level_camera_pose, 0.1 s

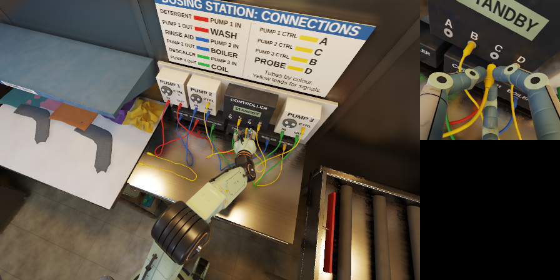R 152 793 472, 19 37 91, 96 13 -25, 9, tips 0 -13 146, 11 6 145, -10 7 145. Base. Camera 1909, -2 88 48, 100 2 0
R538698368519537591596513475009t500500500i500500500m500500500 B500500500

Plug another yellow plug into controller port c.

R540704373522536591595514472000t500503498i495497497m505498497
